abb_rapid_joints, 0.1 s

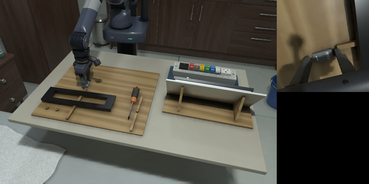R joints 5 64 54 0 62 -93, 657 -55 32, 0 0 -100, 100 -4 0, 54. Torso joints 492. Base. Camera 1504 320 715, -76 -10 -64, -14 99 0
MoveAbsJ [5.2,63.7,53.6,-0.2,62.5,-92.7], vmax, fine, tool0;
g_MoveTo 53.7;
Set_torso [492.4];
Set_base [0.0,0.0,0.0];

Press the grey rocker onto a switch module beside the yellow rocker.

MoveAbsJ [5.2,64.5,53.6,-0.2,61.6,-92.7], vmax, fine, tool0;
g_MoveTo 13.7;
Set_base [0.1,0.0,0.0];
